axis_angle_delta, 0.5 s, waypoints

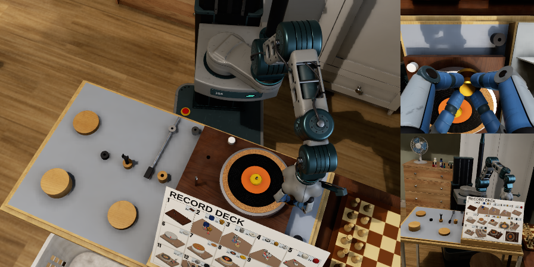R 562 209 932, 0 1 -100, 44 -90 0, 22, tips 0 -20 155, 20 0 156, 0 20 156, -20 0 156. Base. Camera 950 -46 2053, -45 -2 -89, -7 100 1

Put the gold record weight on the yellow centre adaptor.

position: -5.6 -8.1 -0.2; rotation: -0.53 0.85 0.00 0.4; gripper: 0.7; thumb: 0.0 1.2 -0.6; index: -2.2 0.0 -1.2; middle: 0.0 -2.2 -1.2; ring: 2.2 0.0 -1.2
base: 0.0 0.0 0.0
